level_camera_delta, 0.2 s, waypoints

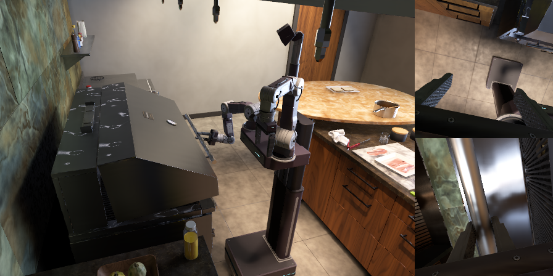R -62 975 1855, -92 -27 -28, -26 96 -8, 29. L 267 675 1165, 0 100 0, -29 0 96, 110. Camera 2082, 0 47 88, 100 -1 0

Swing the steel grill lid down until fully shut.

R495511499501501498496 L500500500
